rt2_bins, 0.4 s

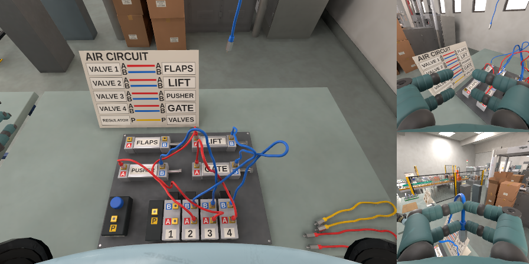R 517 -171 1619, 60 80 -6, 80 -60 1, 0, tips 19 -7 109, 19 8 109, -19 10 107, -19 -10 108. L 374 401 1164, 67 -71 -21, -73 -68 1, 26, tips 19 21 109, 19 -21 109, -19 -21 109, -19 21 109. Base. Head 0 57. Camera 122 1 1478, 54 0 -84, 0 -100 0

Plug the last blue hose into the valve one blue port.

0 128 127 128 128 128 128 255 128 128 128 128 128 128 128 128 128 128 128 128 128 127 128 128 128 128 194 128 128 128 128 128 128 128 128 128 128 128 128 126 132 128 128 128
